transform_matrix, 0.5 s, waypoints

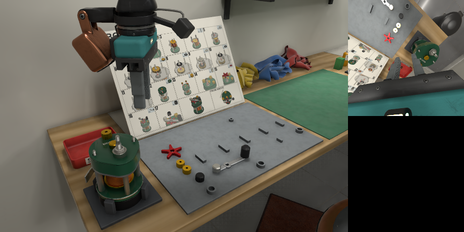R 774 245 192, 0 0 -100, -16 99 0, 30. Camera 579 667 409, 26 -83 -49, -96 -29 -2
matrix: -0.987 -0.158 0.001 0.774 -0.158 0.987 -0.004 0.245 -0.001 -0.005 -1.000 0.192; gripper: 0.030

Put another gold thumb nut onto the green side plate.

matrix: -0.203 -0.979 0.001 0.740 -0.979 0.203 0.001 0.219 -0.001 0.000 -1.000 0.192
